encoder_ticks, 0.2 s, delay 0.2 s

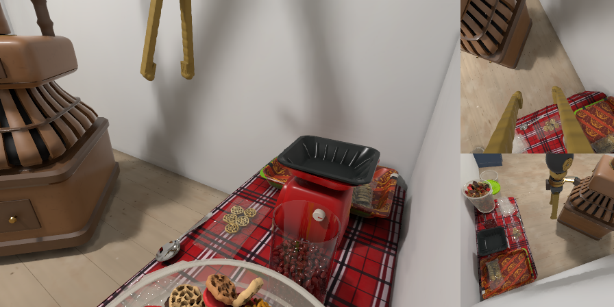R joints -62 41 118 3 33 31, 334 602 330, -12 -16 -98, -47 88 -9, 87. Camera 1043 641 426, -89 15 -43, 17 98 -1
1346,2516,3385,2080,2420,2405,87

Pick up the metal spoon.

1367,2616,3268,1993,2544,2153,30
